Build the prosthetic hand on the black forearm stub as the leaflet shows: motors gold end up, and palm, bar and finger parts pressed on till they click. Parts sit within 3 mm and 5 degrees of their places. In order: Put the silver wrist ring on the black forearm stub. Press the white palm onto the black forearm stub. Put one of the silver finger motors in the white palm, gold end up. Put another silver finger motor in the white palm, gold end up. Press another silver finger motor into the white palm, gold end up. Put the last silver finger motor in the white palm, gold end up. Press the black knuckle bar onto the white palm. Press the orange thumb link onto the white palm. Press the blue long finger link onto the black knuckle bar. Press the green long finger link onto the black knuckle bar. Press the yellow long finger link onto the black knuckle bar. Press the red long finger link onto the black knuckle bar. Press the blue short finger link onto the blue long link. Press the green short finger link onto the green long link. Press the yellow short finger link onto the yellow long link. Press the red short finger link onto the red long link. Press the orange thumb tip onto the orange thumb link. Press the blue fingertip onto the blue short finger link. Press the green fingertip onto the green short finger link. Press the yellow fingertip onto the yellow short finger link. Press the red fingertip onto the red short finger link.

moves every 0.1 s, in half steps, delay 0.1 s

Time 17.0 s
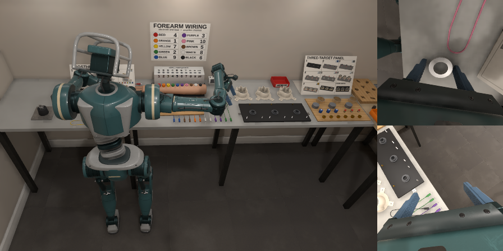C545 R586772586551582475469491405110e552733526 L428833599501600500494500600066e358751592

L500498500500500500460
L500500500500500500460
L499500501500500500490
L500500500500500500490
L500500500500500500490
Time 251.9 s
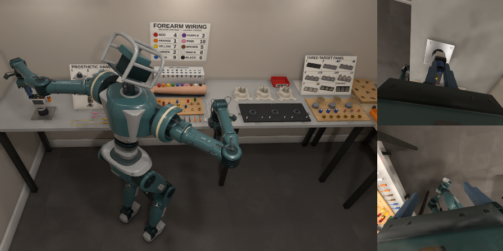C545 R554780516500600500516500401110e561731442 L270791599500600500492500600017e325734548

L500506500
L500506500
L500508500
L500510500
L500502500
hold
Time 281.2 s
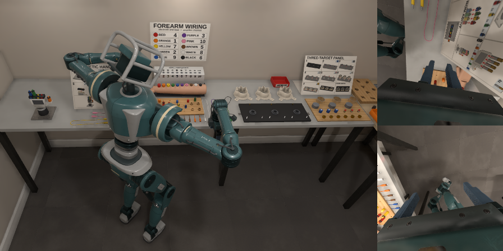C545 R554780516500600500516500401110e561730442 L423783621501600500494500600029e349731607

L591512484500502500500
L589512485e589508553
L589514488
L592516491
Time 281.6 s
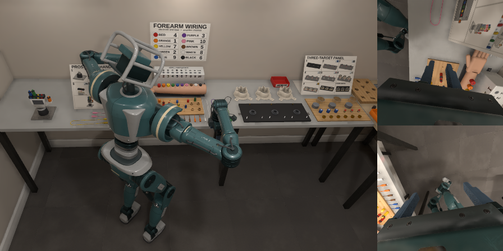C545 R554780516500600500516500401110e561731442 L442786617500600500495500600029e368734620

L591522492
L589532494
L589536496501502499500
L588540501
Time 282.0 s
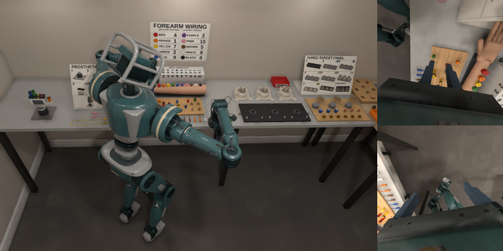C545 R554780516500600501516500401110e561731442 L462791615500600500495500600029e388737627

L585542503
L582544506
L576548506
L559558503
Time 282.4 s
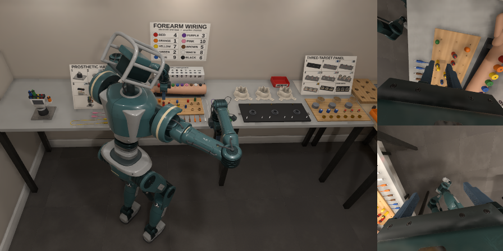C545 R554780516500600500516500401110e561731442 L480800615500600500496500600029e406742628

L538566502
L517556503
L504540501
L500520500
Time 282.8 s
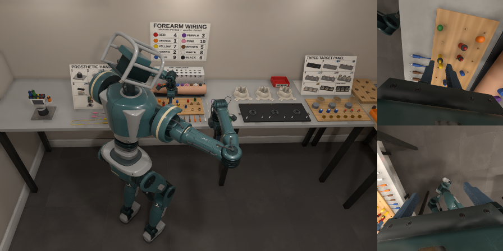C545 R554780516500600500516500401110e561731442 L489812616500600500496500600029e416748626

hold
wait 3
L500500500
L500502500
L503504500
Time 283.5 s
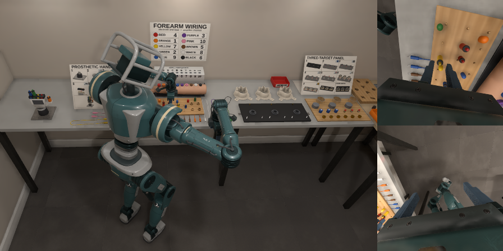C545 R554780516500600500516500401110e561731442 L489815616500600500496500600029e416749626

L503508500
L503508500
L503508500
L503510500
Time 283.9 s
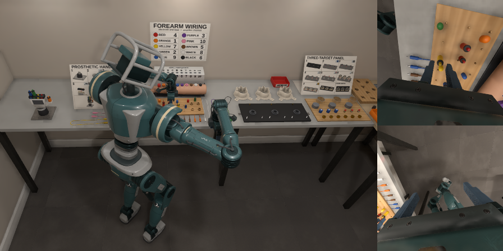C545 R554780516500600500516500401110e561731442 L490816616500600500496500600029e416750626

L503510500
L500510500
L500510500
L499512501
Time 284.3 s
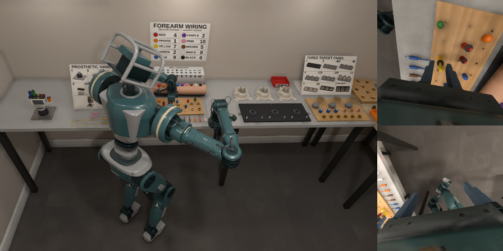C545 R554780516500600500516500401110e561731442 L491818616500600500496500600029e417751625

L500510500
L500510500
L500510500
L500512500
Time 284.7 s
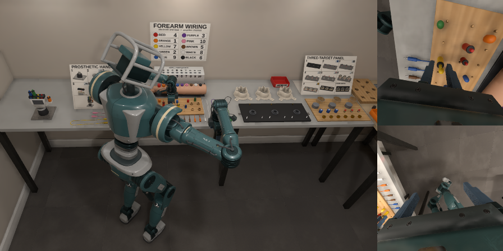C545 R554780516500600500516500401110e561731442 L490820616500600500496500600029e417752625

L500512500
L500510500
L500510500
L500510500
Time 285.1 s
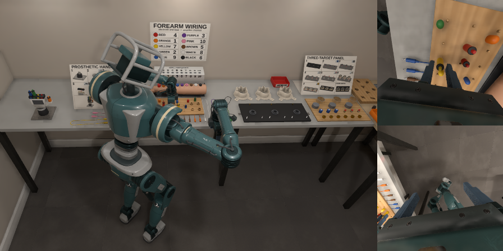C545 R554780516500600500516500401110e561731442 L490823616500600500496500600029e417753625

L501510499
L501510499
L500512500
L500510500
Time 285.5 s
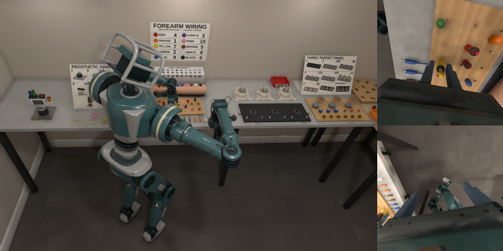C545 R554780516500600500516500401110e561731442 L491825616500600500496500600029e417754624

L500508500
L500508500
L500506500
L500504500
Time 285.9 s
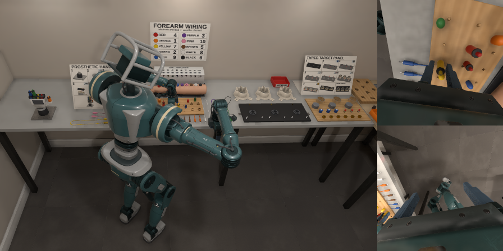C545 R554780516500600500516500401110e561731442 L490827616500600500496500600029e418755624

hold
hold
hold
L500500500499500499471
hold
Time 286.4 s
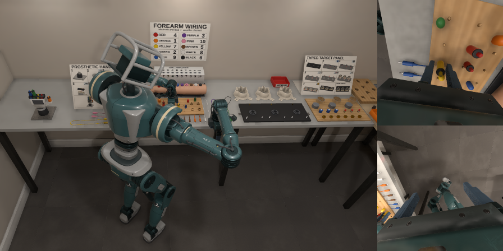C545 R554780516500600500516500401110e561731442 L490827616500600500496500600029e418755624

hold
hold
hold
hold
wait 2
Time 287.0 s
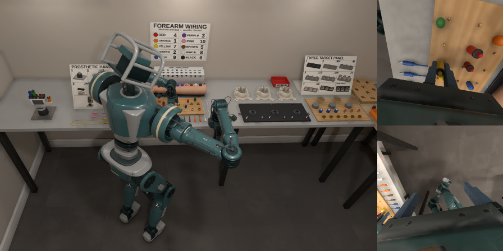C545 R554780516500600500516500401110e561731442 L490827616501600500496500600017e417755624

L500496500
L500490500
L501482501
L501478501
L499476501e501480504
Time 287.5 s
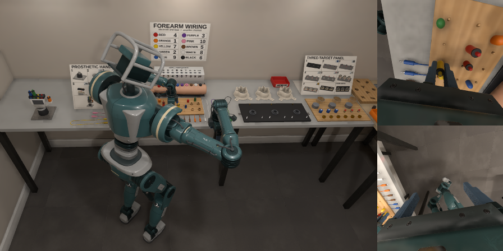C545 R554780516500600500516500401110e561731442 L491825616501600500496500600017e417754624

L497476500
L499482499
L500486500
L501478501
